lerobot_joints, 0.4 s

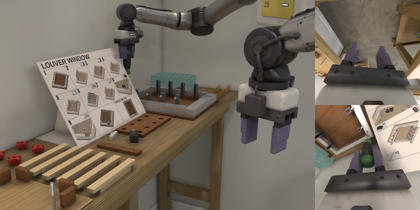R joints 32 57 -25 89 63 -99 63, 501 -496 231, 1 2 -100, 77 64 2, 29. L joints 32 91 -67 137 63 -66 87, 266 400 200, 0 1 -100, -57 82 0, 52. Torso joints 590. Base. Camera 527 1003 453, -10 -95 -28, -99 10 0
{"right_j1.pos": 32.1, "right_j2.pos": 57.2, "right_j3.pos": -25.0, "right_j4.pos": 88.9, "right_j5.pos": 62.8, "right_j6.pos": -99.0, "right_j7.pos": 63.0, "right_grip.pos": 30, "left_j1.pos": 31.8, "left_j2.pos": 91.4, "left_j3.pos": -66.7, "left_j4.pos": 136.7, "left_j5.pos": 63.5, "left_j6.pos": -66.2, "left_j7.pos": 86.5, "left_grip.pos": 55, "t1.pos": 590.5, "forward.pos": 0.0, "left.pos": 0.0, "turn_left.pos": 0.0}

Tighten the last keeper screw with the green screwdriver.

{"right_j1.pos": 29.0, "right_j2.pos": 53.8, "right_j3.pos": -18.6, "right_j4.pos": 89.4, "right_j5.pos": 58.4, "right_j6.pos": -101.6, "right_j7.pos": 103.1, "right_grip.pos": 21, "left_j1.pos": 31.9, "left_j2.pos": 91.5, "left_j3.pos": -66.7, "left_j4.pos": 136.7, "left_j5.pos": 63.6, "left_j6.pos": -66.2, "left_j7.pos": 86.4, "left_grip.pos": 55, "t1.pos": 590.3, "forward.pos": 0.1, "left.pos": 0.2, "turn_left.pos": 0.0}
